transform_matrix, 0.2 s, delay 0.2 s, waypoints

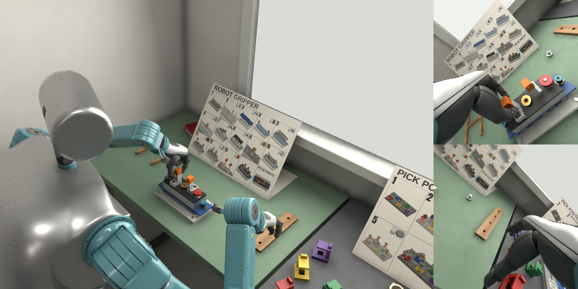R 488 -255 108, 0 0 -100, 100 0 0, 96, tips 15 -12 123, 21 106 124, 4 106 125. L 497 131 118, 0 0 -100, -100 -7 0, 14, tips 16 -27 124, 16 -67 125, 6 -43 74. Base. Camera -135 -732 970, 56 60 -57, 74 -67 3
right matrix: 0.000 1.000 0.001 0.488 1.000 0.000 0.000 -0.255 0.000 0.001 -1.000 0.108; gripper: 0.096; thumb: 0.015 -0.012 0.123; index: 0.021 0.106 0.124; middle: 0.004 0.106 0.125
left matrix: 0.073 -0.997 0.002 0.497 -0.997 -0.073 0.003 0.131 -0.003 -0.002 -1.000 0.118; gripper: 0.014; thumb: 0.016 -0.027 0.124; index: 0.016 -0.067 0.125; middle: 0.006 -0.043 0.074
base: 0.000 0.000 0.000

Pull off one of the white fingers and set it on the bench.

right matrix: -0.001 1.000 0.000 0.488 1.000 0.001 0.000 -0.255 0.000 0.000 -1.000 0.107
left matrix: 0.064 -0.998 0.001 0.497 -0.998 -0.064 0.002 0.132 -0.002 -0.001 -1.000 0.112; gripper: 0.019; thumb: 0.016 -0.023 0.125; index: 0.015 -0.071 0.125; middle: 0.007 -0.043 0.074
